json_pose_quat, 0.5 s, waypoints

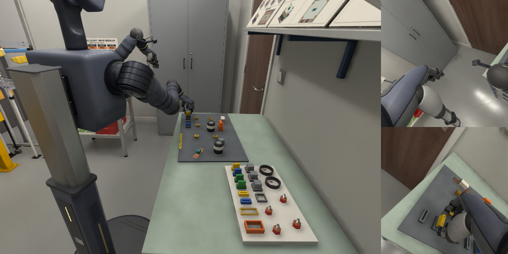R 672 -159 49, 1 0 -100, 40 -92 0, 13, tips 15 26 124, 16 65 125, 7 43 66, -9 40 58, -21 40 52. L 616 70 340, 0 0 -100, -100 0 0, 96, tips 15 12 123, 21 -106 124, 4 -106 125, -13 -107 122, -28 -104 102. Base. Camera -479 -664 572, 82 35 -45, 39 -92 0
{"right": {"position": [0.672, -0.159, 0.049], "rotation": [0.001, 0.979, 0.205, 0.002], "gripper": 0.013, "thumb": [0.015, 0.026, 0.124], "index": [0.016, 0.065, 0.125], "middle": [0.007, 0.043, 0.066], "ring": [-0.009, 0.040, 0.058], "little": [-0.021, 0.040, 0.052]}, "left": {"position": [0.616, 0.070, 0.340], "rotation": [0.000, 0.707, -0.707, 0.000], "gripper": 0.096, "thumb": [0.015, 0.012, 0.123], "index": [0.021, -0.106, 0.124], "middle": [0.004, -0.106, 0.125], "ring": [-0.013, -0.107, 0.122], "little": [-0.028, -0.104, 0.102]}, "base": [0.000, 0.000, 0.000]}

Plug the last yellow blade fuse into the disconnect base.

{"right": {"position": [0.672, -0.159, 0.082], "rotation": [0.003, 0.979, 0.205, 0.000], "gripper": 0.000, "thumb": [0.016, 0.044, 0.119], "index": [0.018, 0.048, 0.120], "middle": [0.007, 0.044, 0.062], "ring": [-0.010, 0.041, 0.057], "little": [-0.021, 0.042, 0.051]}, "left": {"position": [0.616, 0.069, 0.340]}, "base": [0.000, 0.000, -0.001]}
